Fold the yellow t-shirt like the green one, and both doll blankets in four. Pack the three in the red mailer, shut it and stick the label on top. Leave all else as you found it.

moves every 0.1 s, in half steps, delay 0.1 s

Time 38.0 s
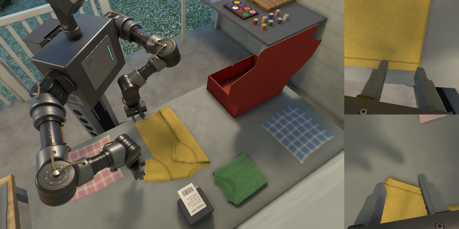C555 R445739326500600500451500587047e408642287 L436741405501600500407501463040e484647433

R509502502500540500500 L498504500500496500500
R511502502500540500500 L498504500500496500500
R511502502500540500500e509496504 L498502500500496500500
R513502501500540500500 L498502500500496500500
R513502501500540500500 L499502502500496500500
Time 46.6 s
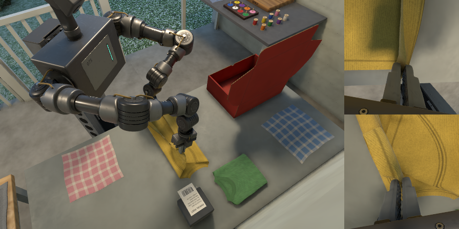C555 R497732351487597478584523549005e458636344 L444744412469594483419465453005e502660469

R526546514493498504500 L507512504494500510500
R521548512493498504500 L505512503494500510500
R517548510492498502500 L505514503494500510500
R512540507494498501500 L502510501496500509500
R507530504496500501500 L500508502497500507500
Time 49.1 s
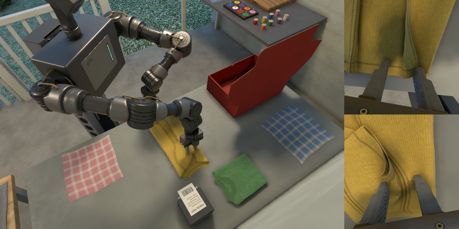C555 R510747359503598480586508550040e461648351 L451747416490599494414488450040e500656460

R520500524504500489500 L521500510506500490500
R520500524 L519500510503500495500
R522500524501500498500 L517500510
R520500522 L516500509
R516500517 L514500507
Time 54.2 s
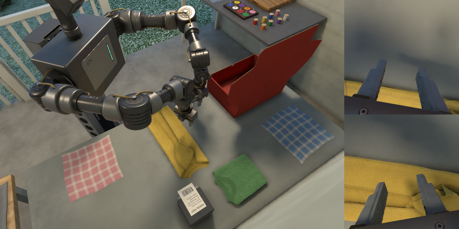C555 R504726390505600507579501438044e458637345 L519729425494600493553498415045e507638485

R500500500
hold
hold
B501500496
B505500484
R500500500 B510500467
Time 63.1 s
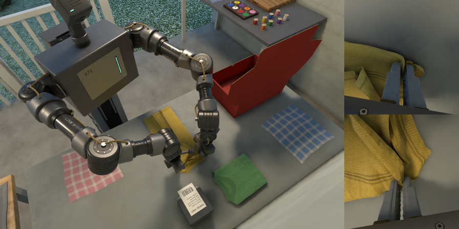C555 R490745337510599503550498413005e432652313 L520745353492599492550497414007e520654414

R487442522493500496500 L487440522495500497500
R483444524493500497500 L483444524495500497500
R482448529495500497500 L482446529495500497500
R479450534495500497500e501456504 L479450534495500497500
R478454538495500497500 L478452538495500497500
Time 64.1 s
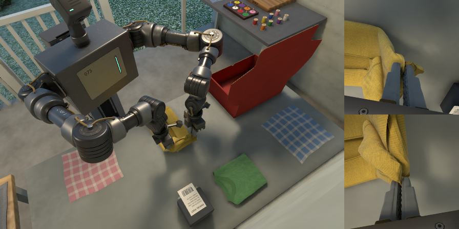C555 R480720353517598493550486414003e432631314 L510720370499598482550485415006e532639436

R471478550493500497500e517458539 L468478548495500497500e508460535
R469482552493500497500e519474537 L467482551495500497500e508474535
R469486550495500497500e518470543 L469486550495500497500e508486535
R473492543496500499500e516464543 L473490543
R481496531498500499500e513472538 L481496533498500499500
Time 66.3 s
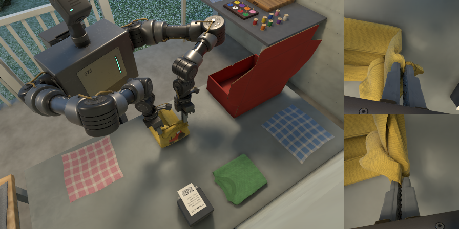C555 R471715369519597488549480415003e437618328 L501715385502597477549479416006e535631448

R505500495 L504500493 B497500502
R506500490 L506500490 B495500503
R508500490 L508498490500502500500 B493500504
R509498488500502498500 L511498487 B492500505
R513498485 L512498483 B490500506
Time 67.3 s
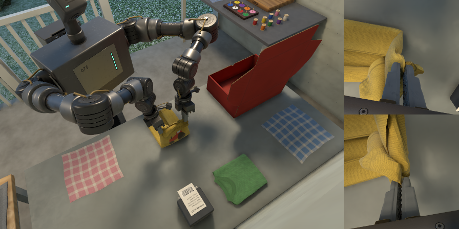C555 R471715370520597488550480416003e432619331 L501715387502597477550480416006e528632454

R517500469498504500500 L521500466 B484500509
R517500467 L520500464500504498500 B484500509
R517500467500504498500 L520500464 B483500509
R519498467500504498500 L520498462498504500500 B483500509
R519500467e491496488 L520500462 B483500509
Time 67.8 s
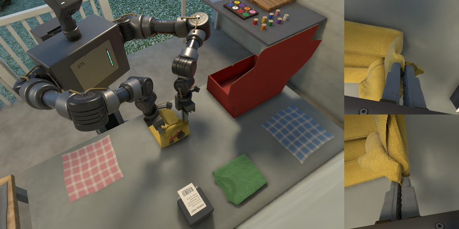C555 R471715370520597488550479416003e427620334 L501715387502597478550480416006e520633458

R519500467500504500500 L520500464500504500500 B483500509
R519500467 L520500464 B483500508
R515498468500504500500 L519498465500504498500 B484500508
R514498470500504500500 L517498465 B485500508
R514500472500504500500 L515500468e490494474 B486500507
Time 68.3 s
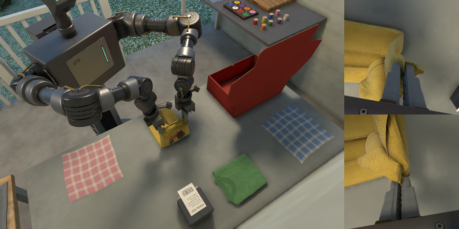C555 R471715370520597488550480416003e422620338 L501715387502597477550480416006e510633461

R514500474 L516500470500502500500 B488500506
R511500475498504499500 L514498472498504500500 B489500506
R509500475 L510500473 B490500505
R507500478 L507500478500502500500 B491500504
R506498482500502500500 L506500480500502498500 B493500503
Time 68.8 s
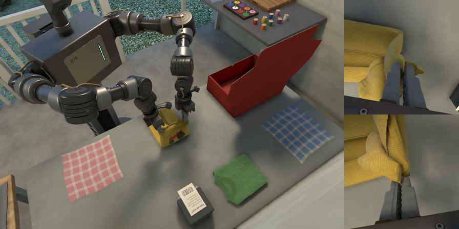C555 R471715370520597487550479416003e418621341 L501715387502597477550479416006e502633463

R503500487 L505500485500502498500 B495500502
R502500489500502500500 L503500487500502500500 B496500501
R498500492 L502500491
R497500497500502500500 L499500494
R498500499 L497500497
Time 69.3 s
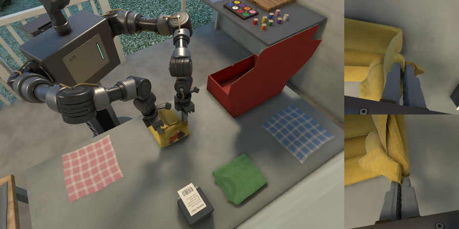C555 R470715369520597487549479416003e416621341 L500715386502597477550479416006e499633462

hold
hold
hold
hold
hold
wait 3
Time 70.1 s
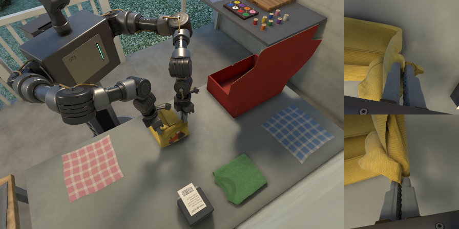C555 R470715369520597488549479415003e416621341 L500715385502597477549479416006e499633461

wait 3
R494500510 L494500510
R488500521498500499500 L488500521498500499500
R483500535495500497500 L481500535495500497500
R479502542495500495500 L477502544495500497500
R476504547495500497500 L474504547495500497500
R474506545495500497500 L476506545495500497500
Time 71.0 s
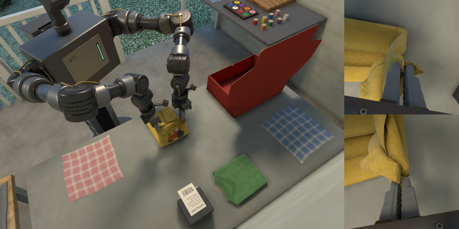C555 R467715375521597485548477416003e417621344 L497715391503597475549476416006e501633468

R476510545495500497500 L475508543493502496500
R475514543495500497500 L475512543
R475520543495500497500 L475520541495500497500
R475526541493500497500e522510542 L475528541
R476532536e523514544 L476532538495500497500
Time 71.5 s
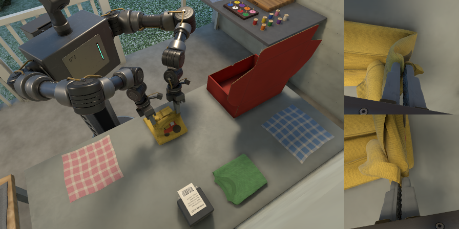C555 R461718386524595482548472417003e422622351 L491718402506595470548471417006e505636479

R478534536495500497500 L478534536495500497500
R479536534495500497500 L479536534495500497500
R481536531495500497500 L479538532496500499500
R480540529495500497500 L481542531495500497500e505528523
R482542529495500495500 L484544528495500497500
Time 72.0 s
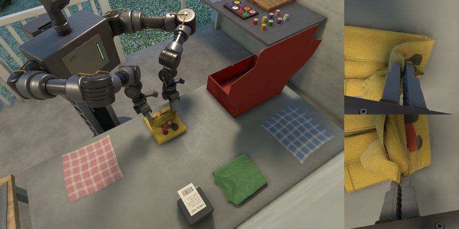C555 R455727394526594478547467418003e427627362 L485726411508594466547466419006e506643486

R485544524493500496500 L485546524495500497500
R488546521493500497500 L488546521495500497500
R490548517493500497500 L490548517495500495500
R491548514495500495500 L491548512493500496500
R494542508495500495500 L494544510
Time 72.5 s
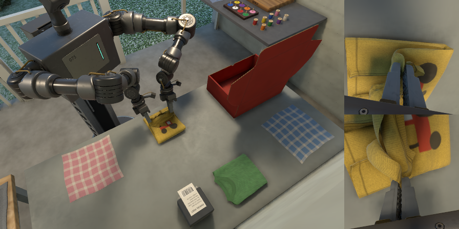C555 R452738400529592473546462420003e431637372 L482738416511592462546462420006e506653491

R495532505 L497532507495500497500
L499518502
R498506500
hold
hold
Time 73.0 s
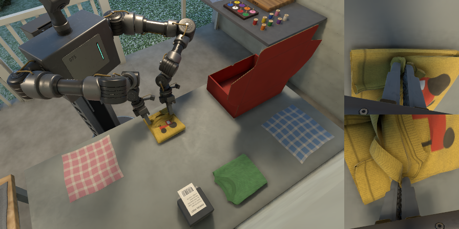C555 R451745402531591471545459421003e432643376 L481745418513590459545458421006e506660495

hold
R500500500500500502515 L499500502502500501497
R499498502505500503508 L497500503505500505505
R499498504507500504500 L497498503510500506500
R497498507510502506511 L495498505512500507514
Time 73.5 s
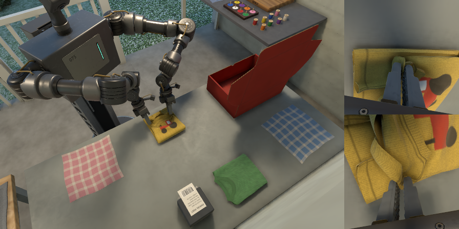C555 R451744402530592473546461420015e432643375 L481745418511591461546461421005e506659494

R498498509512502507500 L493498506512498507500
R496498509512502509515 L494498510512498507508
R496498509512500509500 L496496507512498507500
R496496509512500507508 L496496507514500509507
R496496509512500507500e495494479 L494496508514500509500
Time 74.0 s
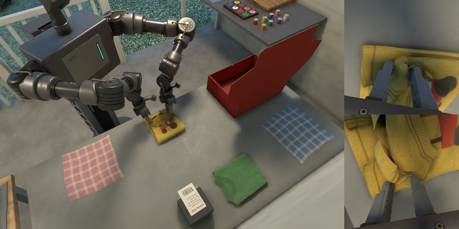C555 R450744404523596481547472416033e431643369 L479744420505595471549472418033e506656490

R496496509512500507504 L494496508512500509504
R498496509512500506500 L494496508510500506500
R497498507509502504500 L495500505507500504500
hold
L500500500502498501500
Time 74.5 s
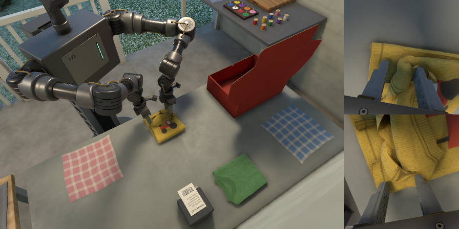C555 R449743406518598490548482414038e429642363 L478744422500598479551482416038e506653486

hold
hold
hold
R497502507505498503500 L495500505505502503504
R495504514510498506503 L491500512509502504503
R491504523514498509500 L484502520514502509500
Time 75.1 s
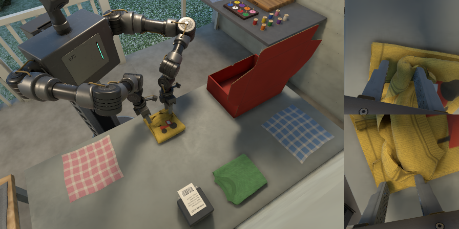C555 R449743407517598491548484414038e429642363 L478744422499598481551484416041e506653485

R490504529519498510500 L481502525519504510500
R487502534519498510500 L480502527517504510500
R484502530512498507500 L480502529512502507500
R483502533507498504500 L481502531507500504504
R483500533 L481502533
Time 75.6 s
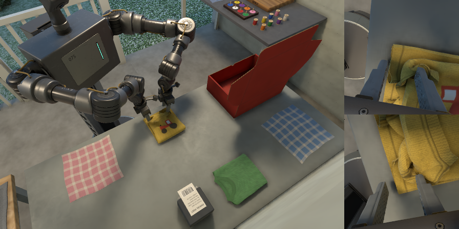C555 R446744413510599504550499414041e428646359 L474744428491599493550499413041e505652483

R483500533 L481500533
R484500528 L483500531
R487500524 L485500524500500500497
R489500515 L490500517
R494498508 L494498510
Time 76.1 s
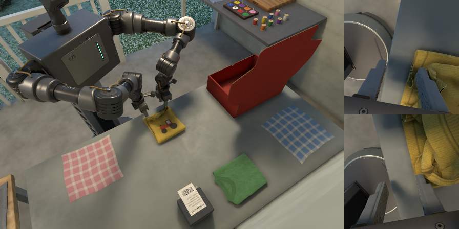C555 R443744421509599505551500414041e430647364 L469744436491599495550500413045e506653487

R497496503 L499494502
R500490500 L500488500
R500484498 L498482500
R498476499 L499478502
R496470499e500470500 L500472502e500488502
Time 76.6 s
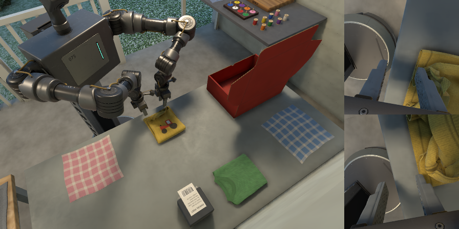C555 R442743422509599505551500414041e430646364 L469742437491599495550500413042e506651488

R496466499 L502468501e502466500
R497464497 L502464501e502462500
R497460497 L502460501
R497458497 L500458502
R496466499 L500464502
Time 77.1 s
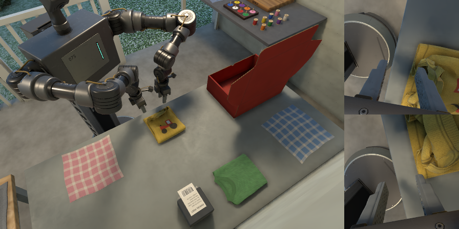C555 R441734421509599505551500414041e429638363 L469734437491599495550500413042e506644489

R496472499 L500472502
R498486499 L502484500
hold
hold
hold
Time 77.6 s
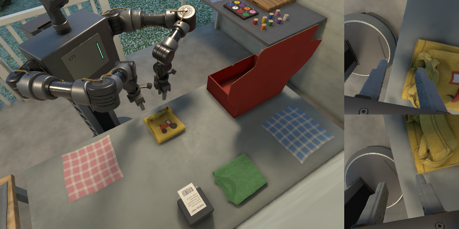C555 R440729421509599505551500414041e429634362 L469728438491599495550500413042e506640490

hold
R505496495500500500503 L503498493500500500497
R511492485501500498491 L507494484499500502491
R521488475503500495500 L510492473497500505500
R526488469503500493482 L515490466496500507494
R529488467504500493500 L514492464496500507500
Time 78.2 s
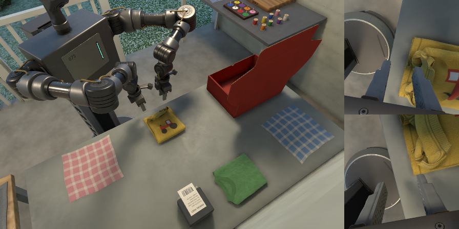C555 R442727418510599506551500414043e428633359 L471727435489599494550500413033e506640490

R527490465504500493492 L516492463496500507494
R527494465504502493500 L514494464497500505500
R527496467503502493494 L514494464497500505494
R529496467503500493500 L515498466495500505500
R528496469504500493494 L515498466496500507494
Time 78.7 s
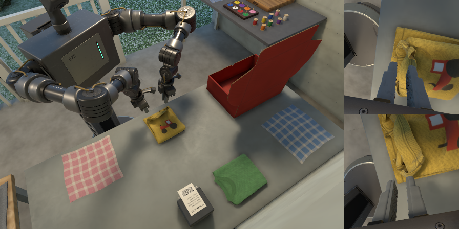C555 R449725410516598509550500414015e424633350 L474726426484598491550500413015e506640487

R528498469504500493500 L515498466496500507500
R528498469504500493500 L515498466496500507500
R527500467 L515500466
R527504467501500498500 L516504463499498502500
R531508464 L516510461
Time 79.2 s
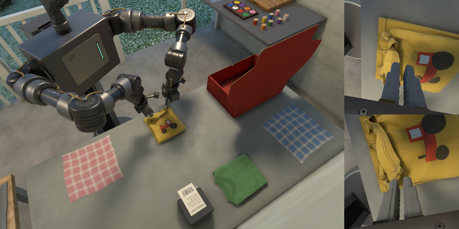C555 R457725402521597513551500414007e419634342 L478725417478597488550500413008e506641484

R531514464 L518516461
R526518469 L513520468
R517524477e497514495 L511524477
R508534490e500520498 L504534489
R500542500e502528501 L500542500e499524494
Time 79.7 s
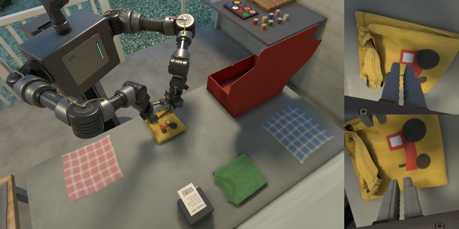C555 R463729394522597513550500414007e418637338 L482729409478597488550500414008e504644476

R499542506e505528505 L497542505
R496538507 L497538507
R493522512 L494524510
R488510517 L491510516
R484502526 L486500526
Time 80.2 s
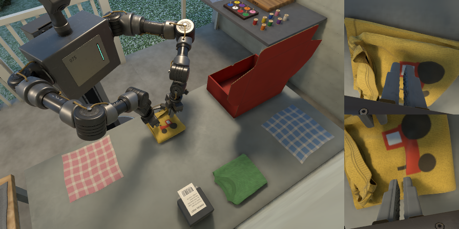C555 R463738395522597513550500414007e419644340 L481739410478597487550500414008e504650476

R478500536 L481498533
R475500543 L480500538
R473500543 L478500540
R472500546 L478500540
R473500543 L478500540
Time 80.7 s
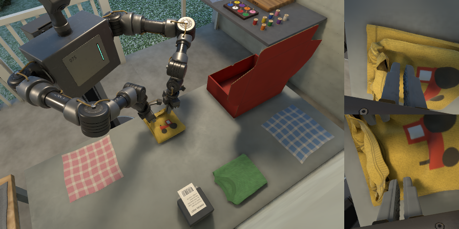C555 R457738404522597513550500414007e421645344 L477739418478597487550500414008e506651483

R473504541 L480502538
R476506536 L484504537
R475510535e515504527 L484508537
R477512532 L486510536
R475514533 L483514535
